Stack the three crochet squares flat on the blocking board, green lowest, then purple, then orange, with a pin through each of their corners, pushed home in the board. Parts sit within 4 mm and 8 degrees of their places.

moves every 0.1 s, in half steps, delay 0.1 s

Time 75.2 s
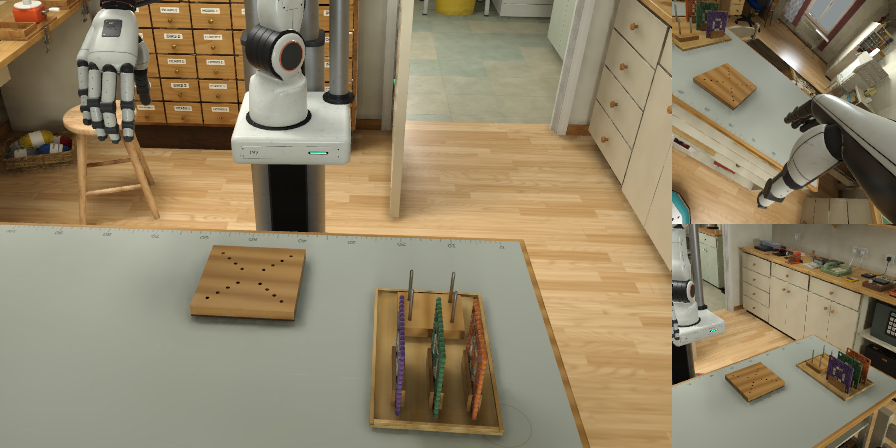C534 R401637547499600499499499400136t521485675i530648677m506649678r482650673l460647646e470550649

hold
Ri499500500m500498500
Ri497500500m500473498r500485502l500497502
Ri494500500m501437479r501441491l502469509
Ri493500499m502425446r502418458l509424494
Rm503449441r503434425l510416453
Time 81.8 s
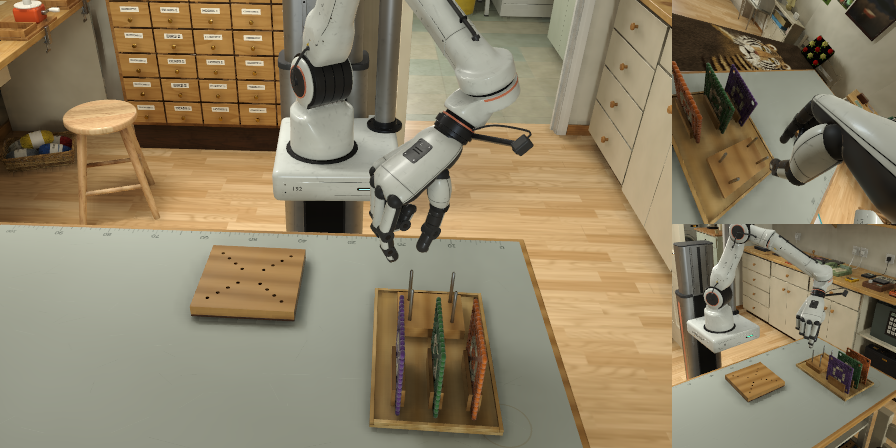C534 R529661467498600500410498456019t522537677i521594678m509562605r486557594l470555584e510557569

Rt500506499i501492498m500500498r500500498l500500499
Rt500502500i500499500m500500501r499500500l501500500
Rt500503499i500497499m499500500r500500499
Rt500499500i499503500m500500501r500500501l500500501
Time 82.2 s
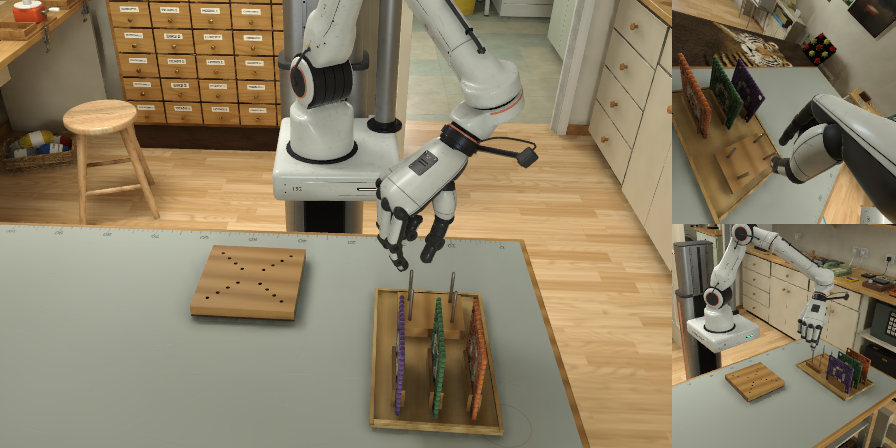C534 R531664466499600501410499456012t522542676i522588677m509562604r486557593l470555584e511558567

Ri499502500
hold
R496498503
hold
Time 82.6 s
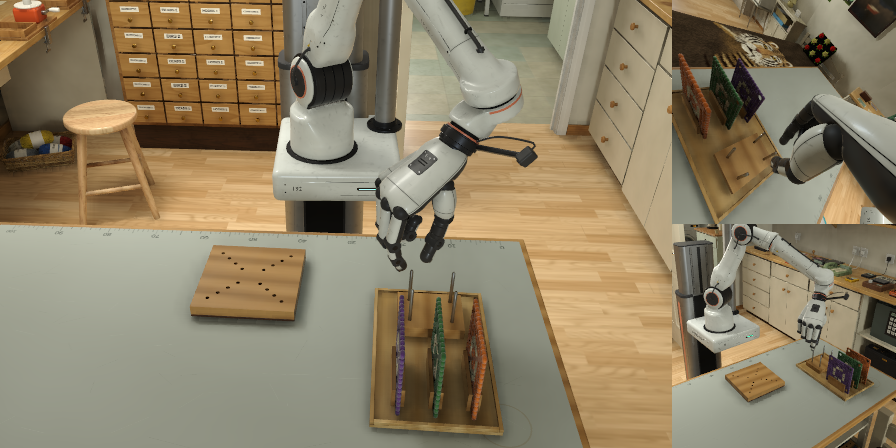C534 R531664466499600501410500456014t522541676i522591678m509562606r486557594l469555585e511558567

hold
hold
R498504504t500501500i500499500
R498514504t500506499i501494499m500500498r500500498l501500498
R498522504t500503500i500498500m499500500r500500499l501500500
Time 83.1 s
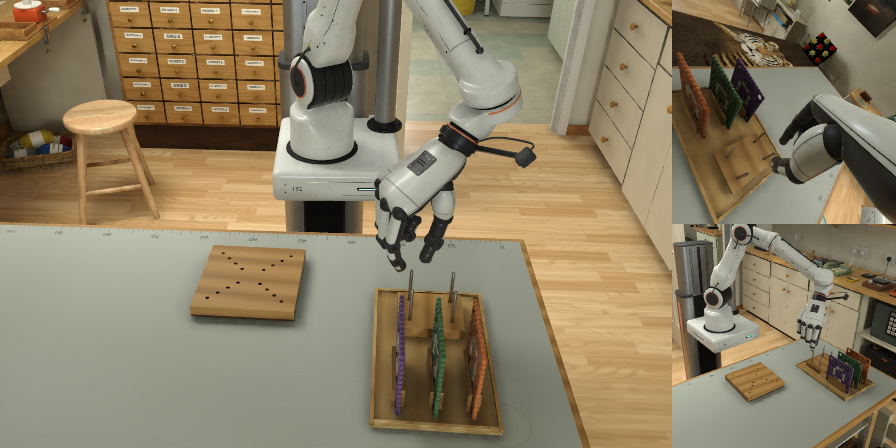C534 R531665467499600500410500456013t522542676i522590678m509562605r486557594l469555585e511558567

R498528504t500507498i500493498m500500498r500500498l501500499
R496530503t499498501i499501501m500500501r500500501l500500501
R496530503t500501501i500500501
R496524503i500501501
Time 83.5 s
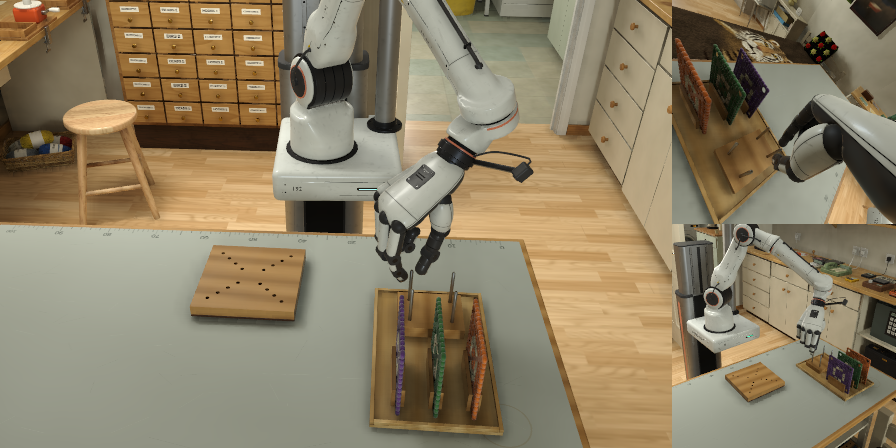C534 R531671467499600501410500456007t521545676i522587678m509562604r486557593l470555584e512559565

R497514501t501506498i501493498m500500499r500500499l500500499
R497506501t501512496i502487496m500499495r500500496l501500496
R499500502t500501500i499500500m500500501r499500500l501500500
Rt500502500i500499500m500500499r500501499l501500499
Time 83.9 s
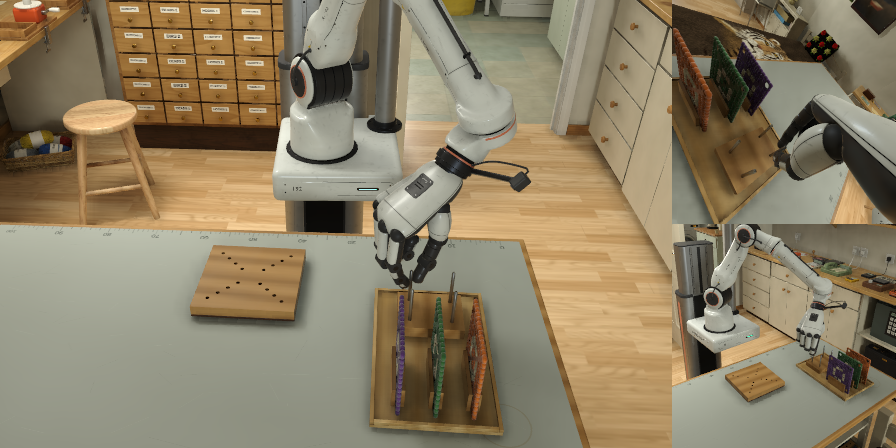C534 R531675467499600501410500456000t522553674i523578676m509561602r486557591l470555582e513560564

Rt500508498i501494498m500500496r500501497l500501497
Rt501511497i502490497m500500495l501501496
Rm500500495r500500496l501501496
Rm500500496r500501496l501501497
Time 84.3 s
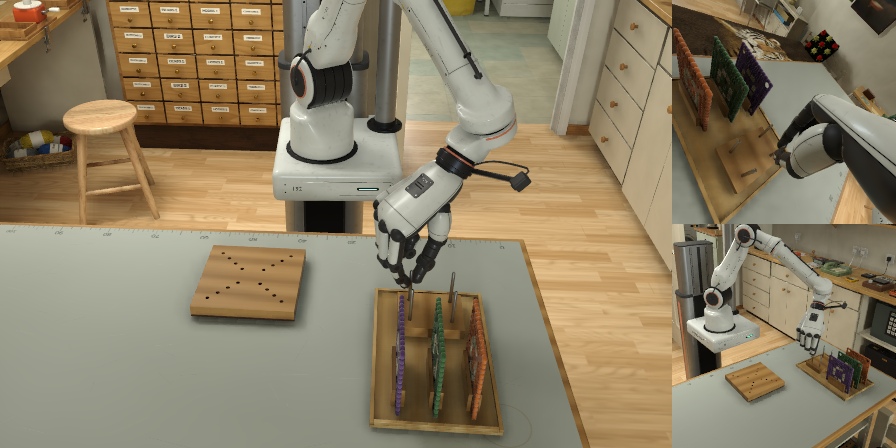C534 R531675467499600501410500456000t522555674i524578676m509561599r486558589l470556580e513560564

Rt501510497i501490496m500500496r500501496l500501497
Rm500500496r500501496l500501497
Rt501511496i502489496m500500496r499501496l500501497
Rm500500496r499501496l500501497
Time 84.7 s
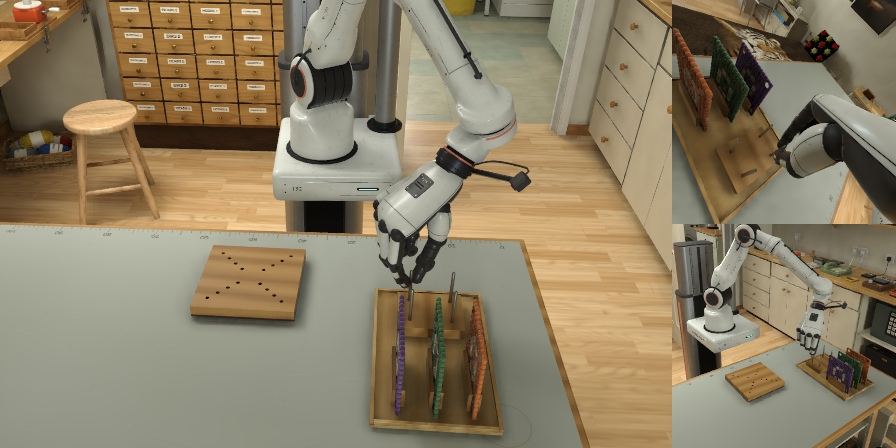C534 R531675467499600501410500456000t522555674i523578676m509562594r486558583l470558575e513560564

Rm500501497r500501497
Rm500502498r500502498l500501498
hold
R496494503
R496488503
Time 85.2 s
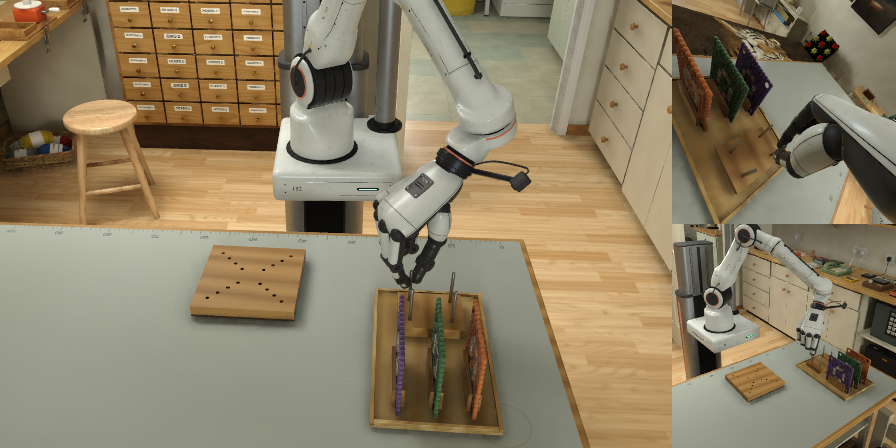C534 R531675467499600501410500456000t522556674i524578676m509564590r486560580l469560572e513560564

R498486504
R499484502
R499482502
R499480502
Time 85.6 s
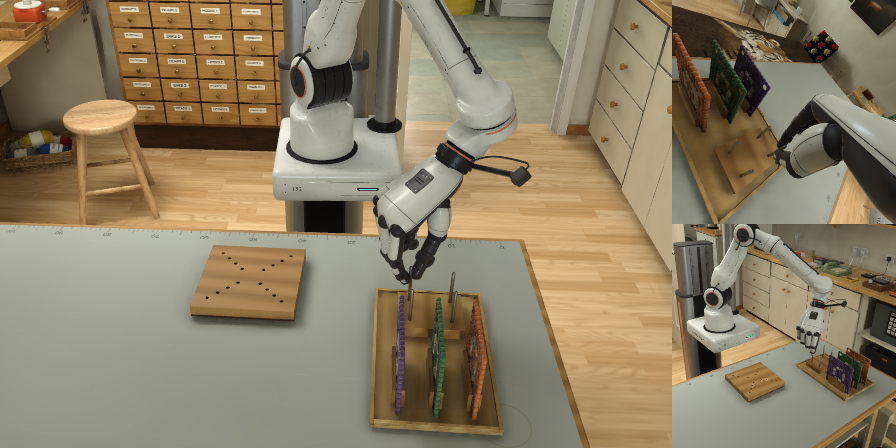C534 R531672467499600500410500456000t522556674i524578676m509564590r486561580l469560572e513559565

R498476504
R498474504
R498470504
R499470502
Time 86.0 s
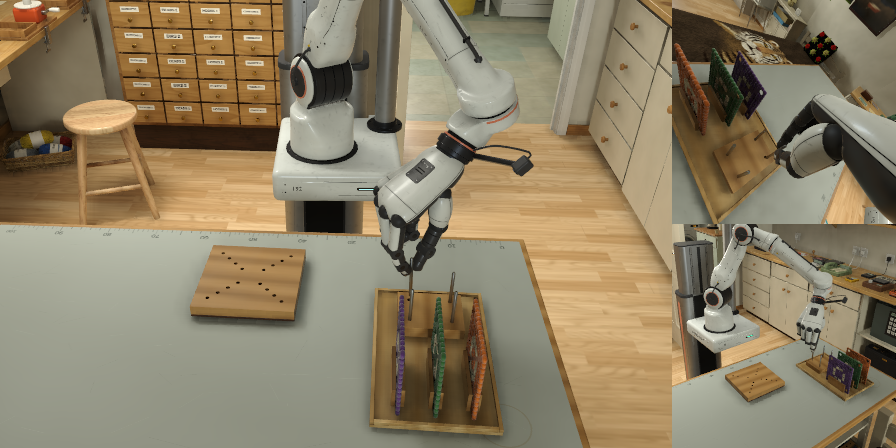C534 R531668467499600500410500456000t522556674i524578676m509564590r486561580l469560572e512558567

R499472502
R499480502
R497488501
hold
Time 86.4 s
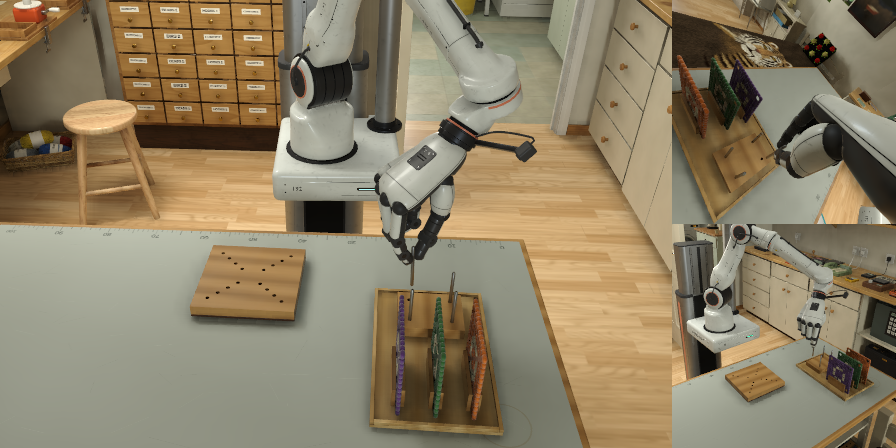C534 R531662467499600500410500456000t522556674i524578676m509564590r486561580l469560572e511557569

hold
R499498502
R496498503
R485498503
R470498504
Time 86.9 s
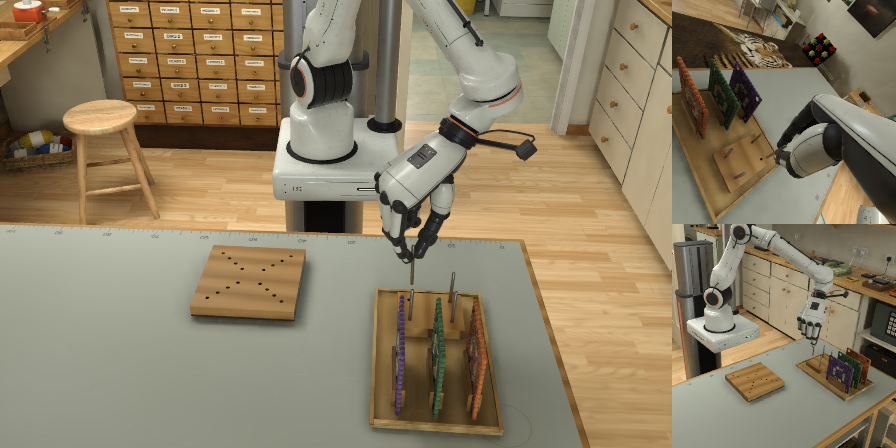C534 R531662467499600501410500456000t522556674i524578676m509564590r486561580l469560572e510557569

R454498505499500502500
R443498505
R438496505499500502500t502511497m500500499
R440494506
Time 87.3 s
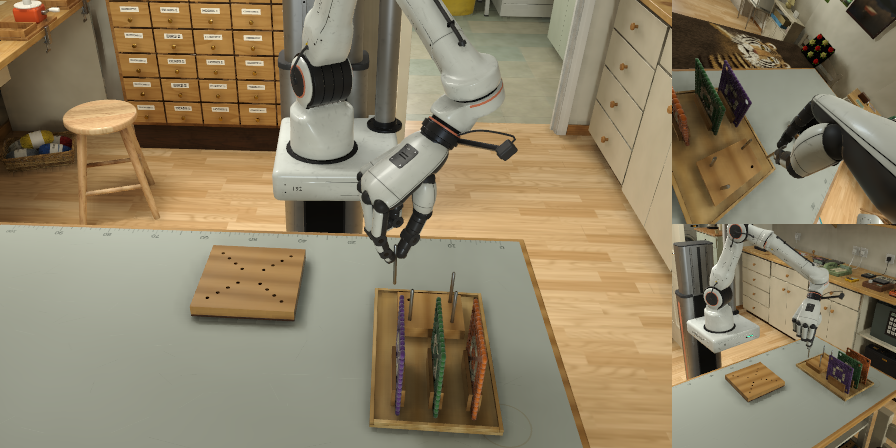C534 R522662468499600500410499456000t522556674i524578676m509564590r486561580l469560572e507555571

R440496506498500504500
R437498507
R437496507i502488496
R437496507498502504500
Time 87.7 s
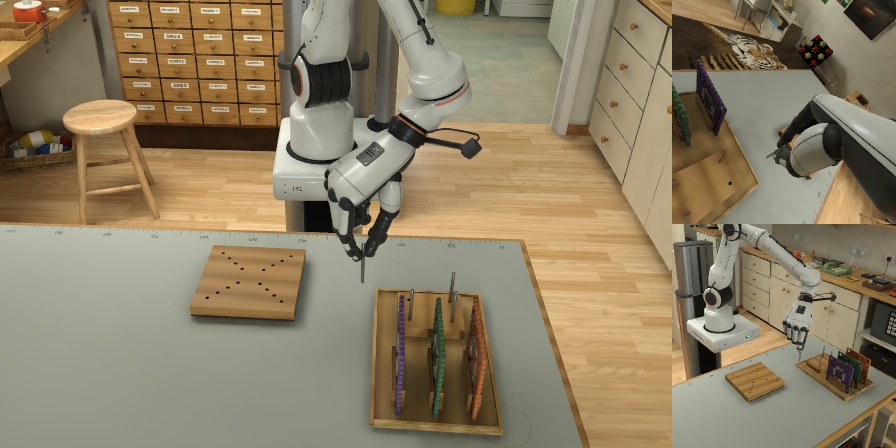C534 R509661468497600500411498455000t523556675i524578676m509564589r486561580l469560572e502553575

R437496507
R437496507t502512496i501487495
R437496507498500504500
R439498508
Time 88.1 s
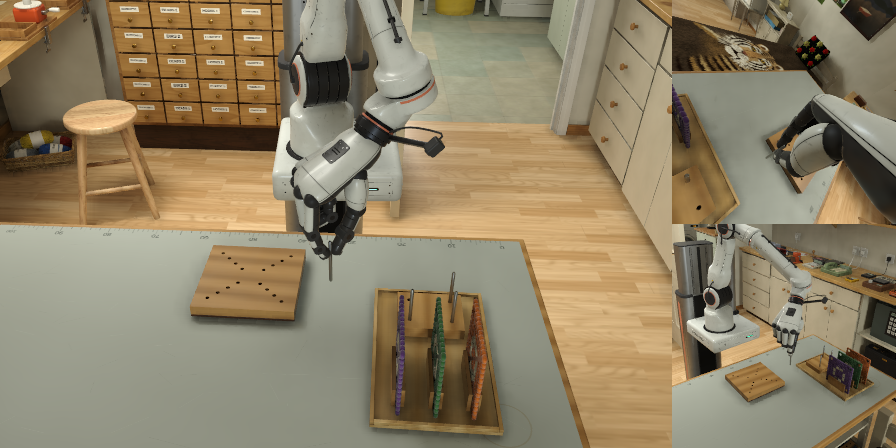C534 R495661469497600499410496456000t523556675i524578676m509564589r486561580l469560572e499552578

R440504511
R441506509
R443514508
R450518505
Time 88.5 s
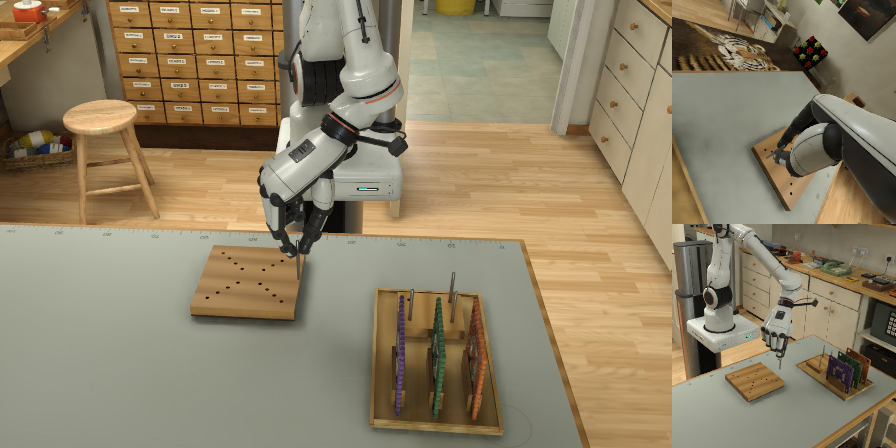C534 R482662471496600499410495456000t523556675i523578676m509564589r486561580l469560572e496551581

R460518503
R473514504
R486508504
hold
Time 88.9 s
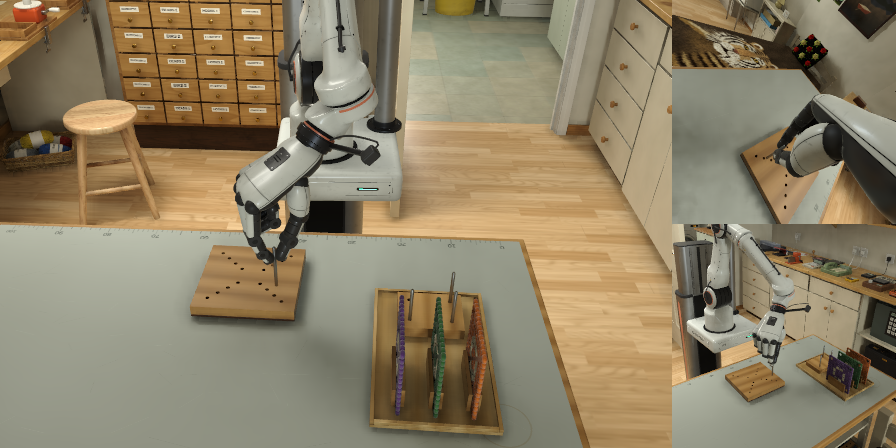C534 R473666471496600498410495456000t523556675i523578676m509564589r486561580l469560572e494551581

R499498502499500502500
hold
R499500502
R500504500
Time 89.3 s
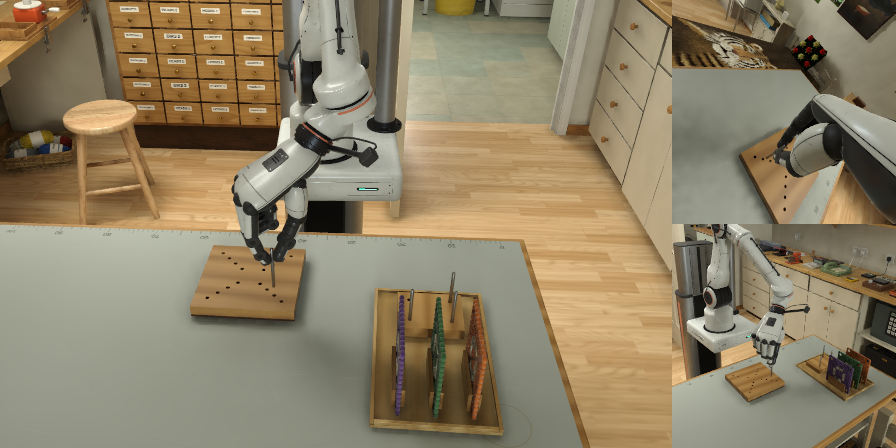C534 R472666471495600498410494456000t523556675i523578676m509564589r486561580l469560572e494551581

R498508499497500501500
R498510499
R498508499
R499504497
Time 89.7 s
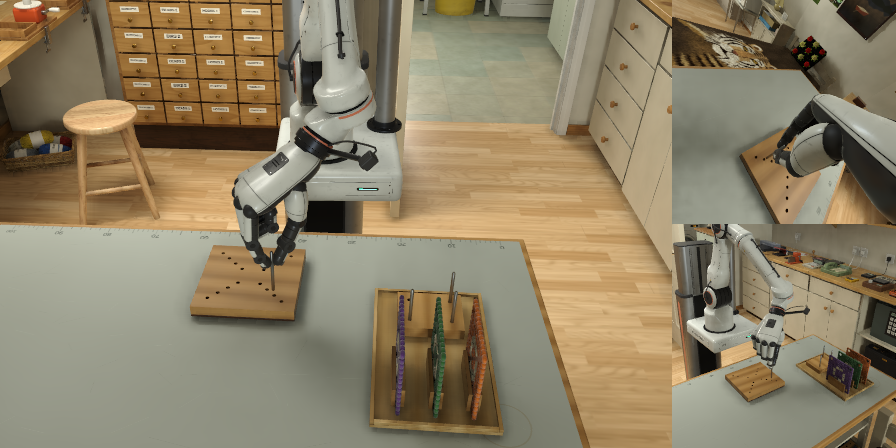C534 R472668471494600497410494456000t523556675i523578676m509564589r486561580l469560572e494552580

R498504499498500499500
hold
R499502502t500512496
hold
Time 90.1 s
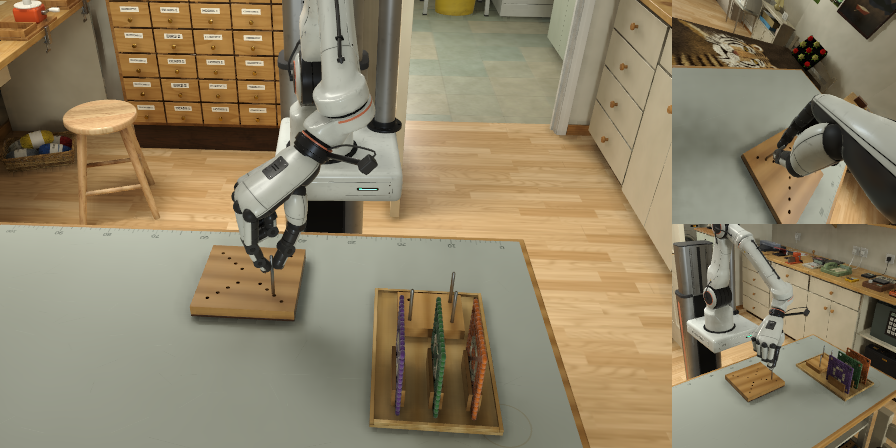C534 R472669470495600496410494456000t523556675i523578676m509564589r486561580l469560572e494552579

hold
hold
hold
R501498503
R502500505
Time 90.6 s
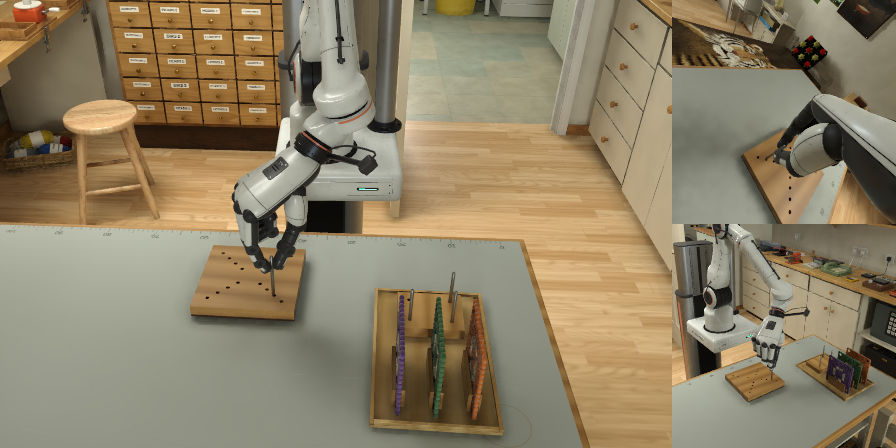C534 R472669470495600496410494456000t523556675i523578676m509564589r486561580l469560572e494552579

hold
R501500503
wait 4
R499500502
R501500503
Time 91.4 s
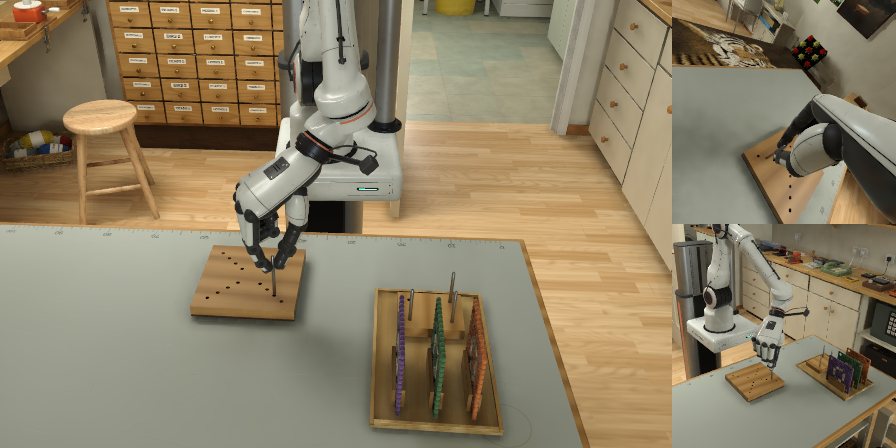C534 R472670471495600496410494456000t523556675i523578676m509564589r486561580l469560572e494552579

hold
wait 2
R500500500
R498502499
R497502501
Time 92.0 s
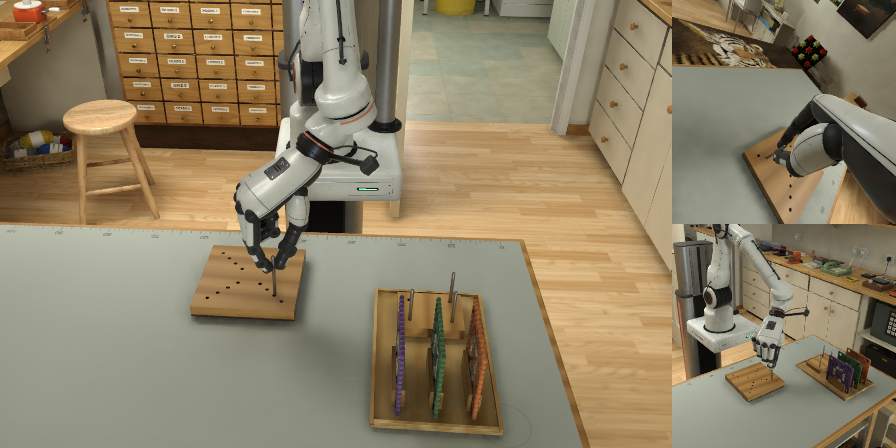C534 R473670471495600496410494456000t523556675i523578676m509564589r486561580l469560572e494552579

R499502502
R499504502
R499504502
R499504502
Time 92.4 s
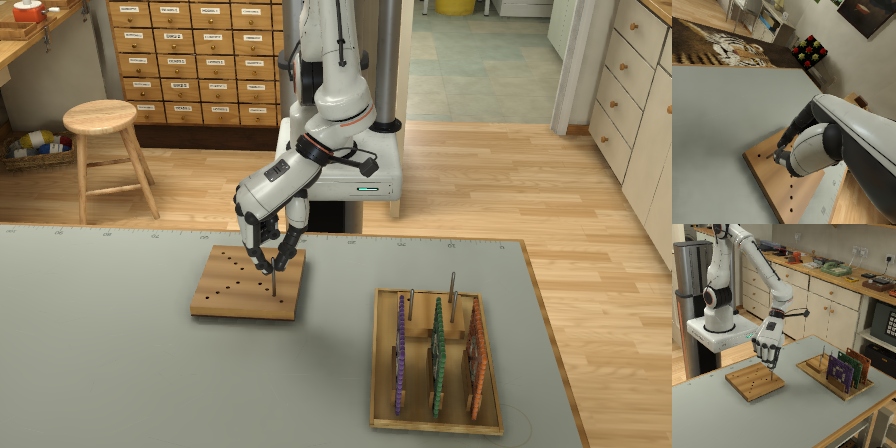C534 R473671471495600496410494456000t523556675i523578676m509564589r486561580l469560572e494552578

R499504502
hold
hold
hold
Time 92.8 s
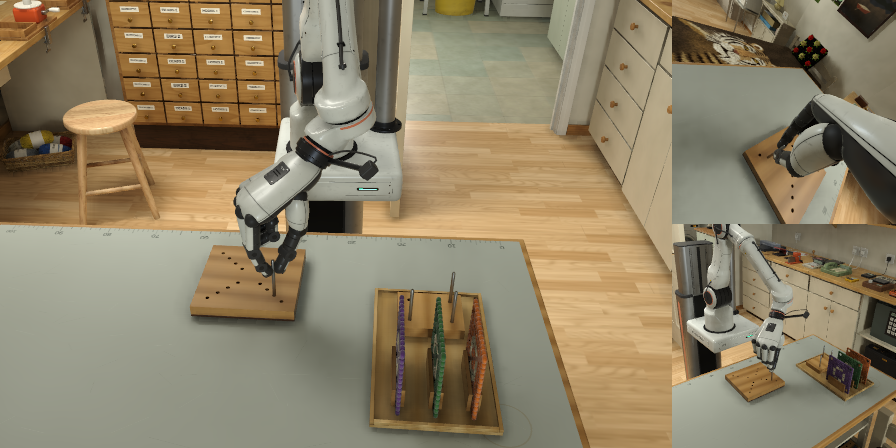C534 R472672471495600496410494456000t523556675i523578676m509564589r486561580l469560572e494552578

R499500502
R499504502
R499506502
R499506502
R499506502
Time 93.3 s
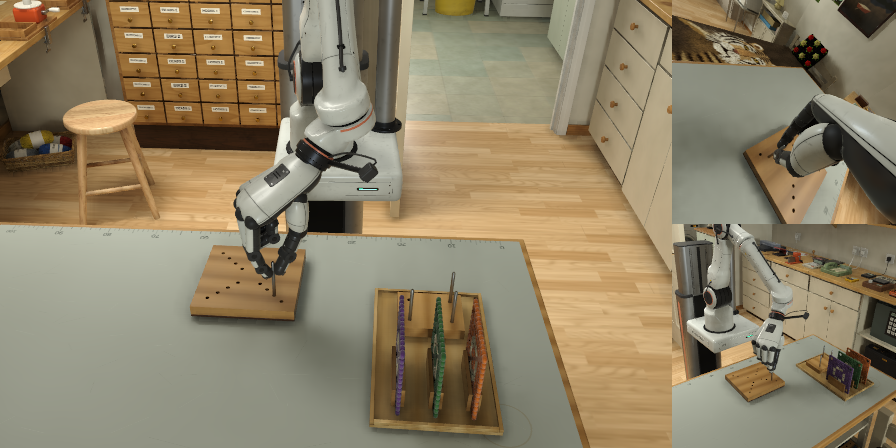C534 R472673471495600496410494456000t523556675i523578676m509564589r486561580l469560572e495552577

R499506502
R500504500
R500504500
R499504502
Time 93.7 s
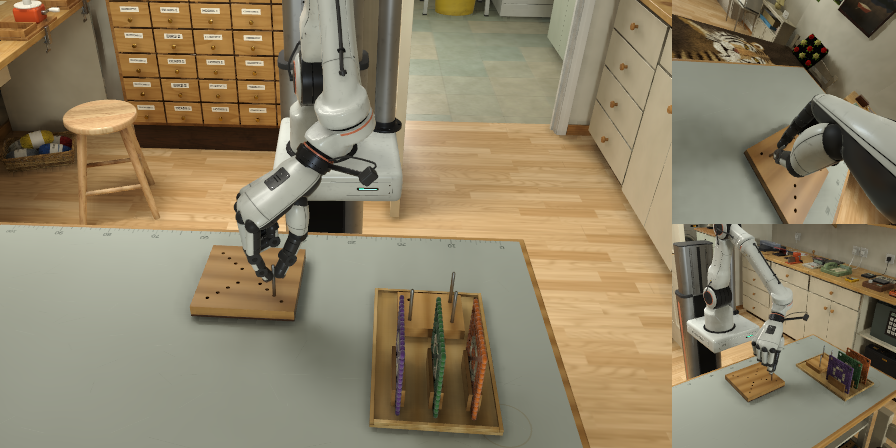C534 R472674471495600496410494456000t523556675i523578676m509564589r486561580l469560572e495552576

R498504504
R498506504
R499506502
R499506502
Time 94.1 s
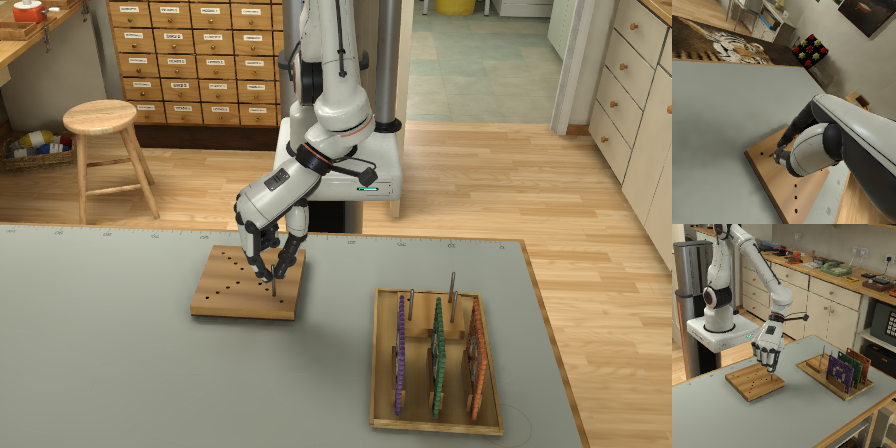C534 R472675471495600496410494456000t523556675i523578676m509564589r486561580l469560572e495552576

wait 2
R499502502
R501500503
R501498503
R499496502
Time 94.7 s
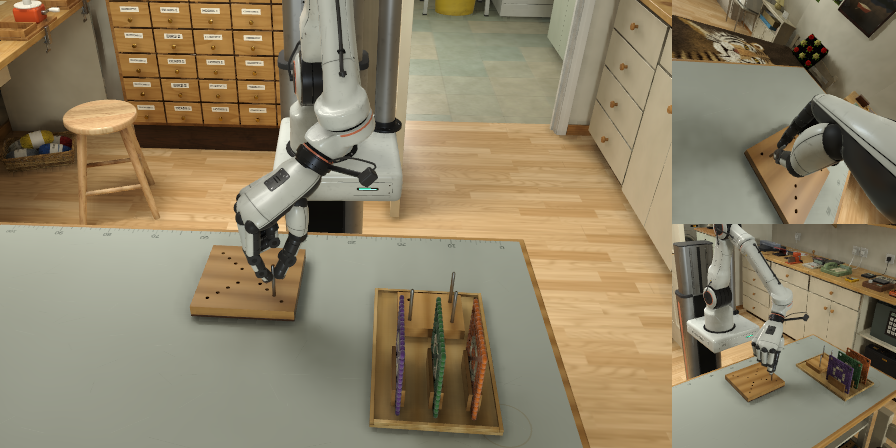C534 R472675471495600496410494456000t522556675i523578676m509564589r486561580l469560572e495553576

hold
R500496500
hold
hold
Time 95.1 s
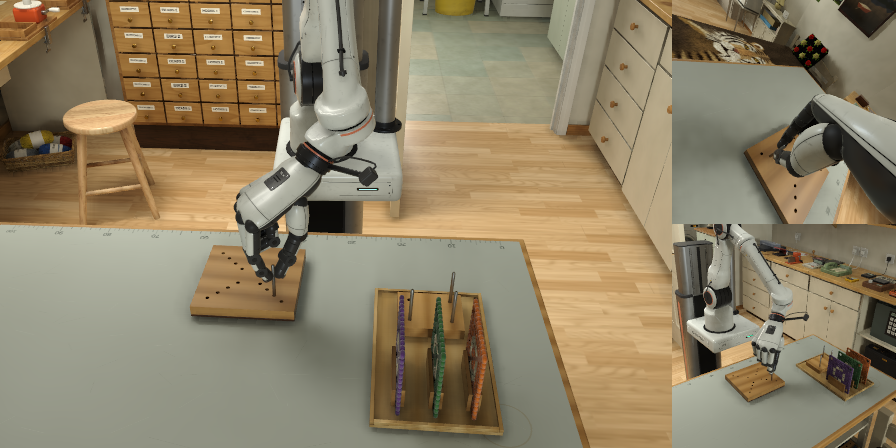C534 R472674471495600496410494456000t522556675i523578676m509564589r486561580l469560572e495552576

hold
R499498502
R499496502
hold
R499496502
hold
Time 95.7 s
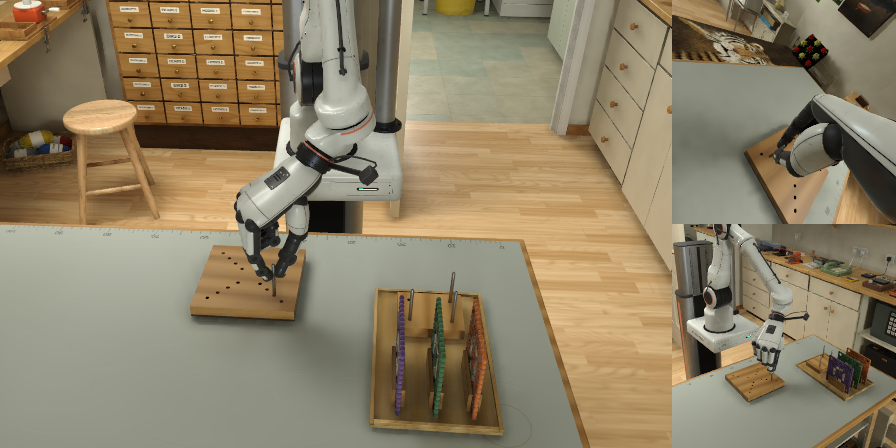C534 R472674471495600496410494456000t522556675i523578676m509564589r486561580l469560572e495552577

hold
hold
R500500500t501521492i504479491m500500501l501500501
R500502500t502527489i505473488
R499504502
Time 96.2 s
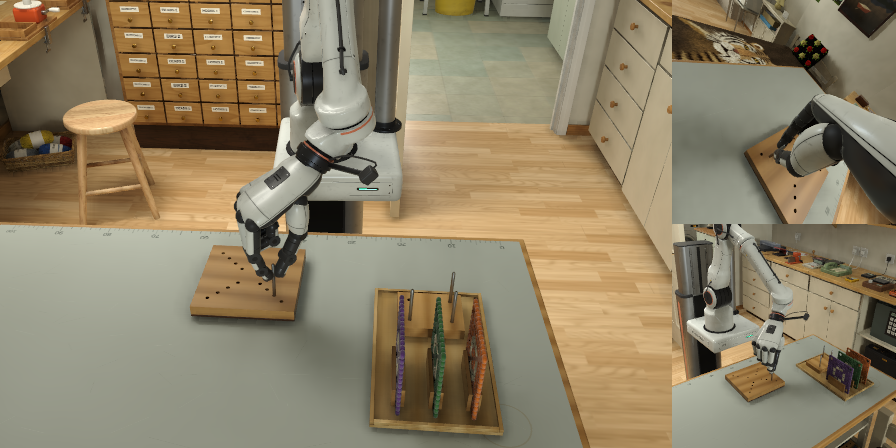C534 R473674471495600496410494456000t522557675i524577676m509564589r486561580l469560572e495552577

R499504502t502527488i504472487
R499506502m500500499
R501506503
R501508503
